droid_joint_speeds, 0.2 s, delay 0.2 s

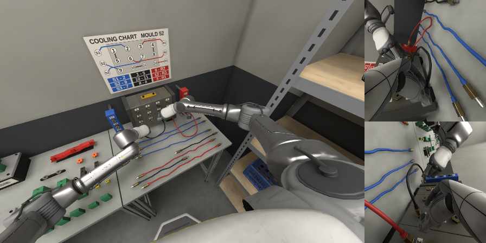R joints 52 42 -62 86 87 -31 -80, 754 -97 111, 63 18 -75, -23 97 3, 12, tips 16 31 122, 18 71 124, 6 46 80, -11 44 71. L joints 35 30 -59 96 10 -45 -8, 689 65 67, 61 20 -77, -32 95 0, 0, tips 18 -40 123, 19 -62 124, 7 -49 69, -11 -46 61. Torso joints 873. Base. Camera 133 -26 712, 65 -22 -73, -32 -95 0

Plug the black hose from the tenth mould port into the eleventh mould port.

[-0.15, -0.09, 0.55, -0.43, 0.72, -0.51, -0.80, 0.89, 0.000, 0.000, 0.000, 0.000, 0.000, 0.000, 0.000, 0.000, 0.000, 0.000, 0.000, 0.000, 0.15, -0.12, -0.08, -0.14, 0.12, 0.05, -0.09, 1.00, 0.000, 0.000, 0.000, 0.000, 0.000, 0.000, 0.000, 0.000, 0.000, 0.000, 0.000, 0.000, 0.000, 0.000, 0.000, 0.00]
